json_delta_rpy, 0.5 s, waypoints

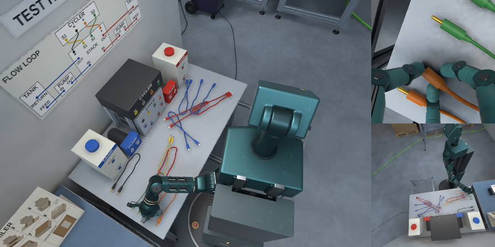R -139 395 838, -17 5 -98, 94 -30 -18, 25, tips 0 -22 153, 17 10 153, -17 10 153. Base. Camera -247 103 2055, 47 18 -86, 25 -97 -6

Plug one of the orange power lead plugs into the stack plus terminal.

{"arm": {"position": {"x": 1.1, "y": -0.5, "z": -4.3}, "rotation": {"roll": 0.5, "pitch": 1.9, "yaw": 0.0}, "grip": 0.02, "thumb": {"thumb_x": 0.0, "thumb_y": 8.4, "thumb_z": -3.4}, "index": {"index_x": -8.6, "index_y": -5.1, "index_z": -3.6}, "middle": {"middle_x": 9.3, "middle_y": -5.8, "middle_z": -3.7}}}
